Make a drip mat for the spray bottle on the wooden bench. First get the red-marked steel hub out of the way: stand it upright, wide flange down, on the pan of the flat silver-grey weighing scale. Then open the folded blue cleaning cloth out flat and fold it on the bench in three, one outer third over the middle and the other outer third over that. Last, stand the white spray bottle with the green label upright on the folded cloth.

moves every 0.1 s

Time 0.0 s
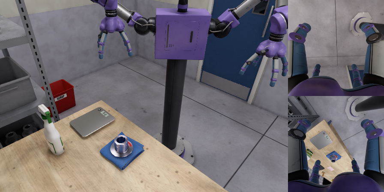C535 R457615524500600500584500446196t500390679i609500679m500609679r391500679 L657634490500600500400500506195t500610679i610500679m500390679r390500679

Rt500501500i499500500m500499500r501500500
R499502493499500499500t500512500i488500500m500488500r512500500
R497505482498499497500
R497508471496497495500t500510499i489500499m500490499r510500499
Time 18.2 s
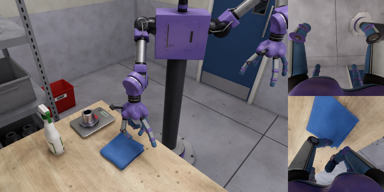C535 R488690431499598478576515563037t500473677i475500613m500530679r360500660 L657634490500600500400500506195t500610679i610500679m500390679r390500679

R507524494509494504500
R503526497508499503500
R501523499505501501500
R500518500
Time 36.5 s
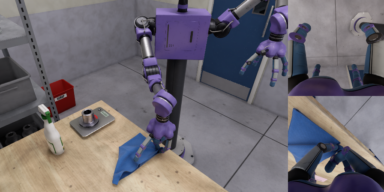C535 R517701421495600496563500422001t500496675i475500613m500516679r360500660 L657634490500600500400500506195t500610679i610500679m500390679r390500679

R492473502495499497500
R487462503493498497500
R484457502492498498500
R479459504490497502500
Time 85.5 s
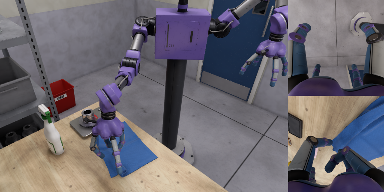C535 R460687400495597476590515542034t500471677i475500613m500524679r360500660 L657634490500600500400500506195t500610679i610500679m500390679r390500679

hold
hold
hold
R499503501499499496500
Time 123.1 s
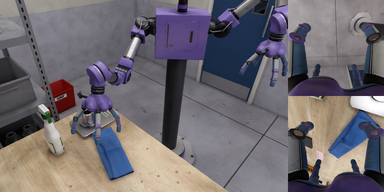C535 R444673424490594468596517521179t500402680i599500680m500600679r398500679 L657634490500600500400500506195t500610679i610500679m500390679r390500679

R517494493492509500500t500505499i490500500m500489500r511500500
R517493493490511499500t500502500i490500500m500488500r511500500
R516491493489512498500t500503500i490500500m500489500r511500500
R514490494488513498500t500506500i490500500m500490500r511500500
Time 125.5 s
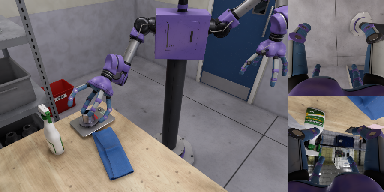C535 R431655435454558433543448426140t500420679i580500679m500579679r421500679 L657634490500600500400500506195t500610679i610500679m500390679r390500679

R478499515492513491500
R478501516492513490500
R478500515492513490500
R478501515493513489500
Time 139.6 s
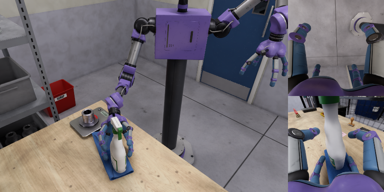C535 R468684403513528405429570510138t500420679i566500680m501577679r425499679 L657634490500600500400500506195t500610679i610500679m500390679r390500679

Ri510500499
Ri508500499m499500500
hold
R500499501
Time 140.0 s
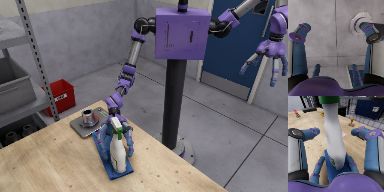C535 R468684403513528405429570510138t500420679i577500679m500577679r423500679 L657634490500600500400500506195t500610679i610500679m500390679r390500679

R498497510501499500500
R496495520502498501500
R495493527503498502500
R495491529504498502500
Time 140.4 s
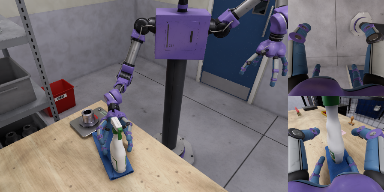C535 R467682410515530406428568511138t500420679i577500679m500577679r423500679 L657634490500600500400500506195t500610679i610500679m500390679r390500679

R494486530506497503500
R493481530508495503500
R492475529511494503500
R492473528513494503500
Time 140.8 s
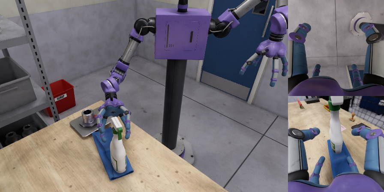C535 R465675423518541411424564514138t500420679i577500679m500577679r423500679 L657634490500600500400500506195t500610679i610500679m500390679r390500679

R493477523512494502500
R494483516509495501500
R497490508505497501500
hold
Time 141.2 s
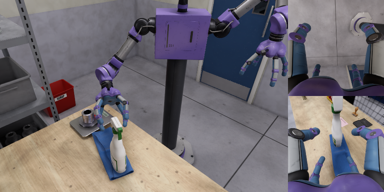C535 R463668431522553418422560517138t500420679i578500679m500577679r423500679 L657634490500600500400500506195t500610679i610500679m500390679r390500679

hold
hold
hold
hold
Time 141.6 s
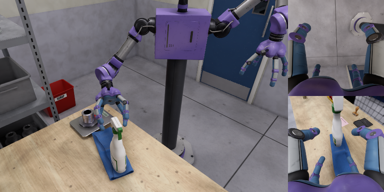C535 R463668431522553418422560517138t500420679i578500679m500577679r423500679 L657634490500600500400500506195t500610679i610500679m500390679r390500679

hold
hold
hold
hold
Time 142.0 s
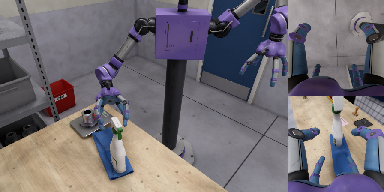C535 R463668431522553418422560517138t500420679i578500679m500577679r423500679 L657634490500600500400500506195t500610679i610500679m500390679r390500679

hold
hold
hold
hold
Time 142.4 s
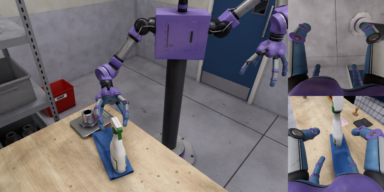C535 R463668431522553418422560517138t500420679i578500679m500577679r423500679 L657634490500600500400500506195t500610679i610500679m500390679r390500679

done
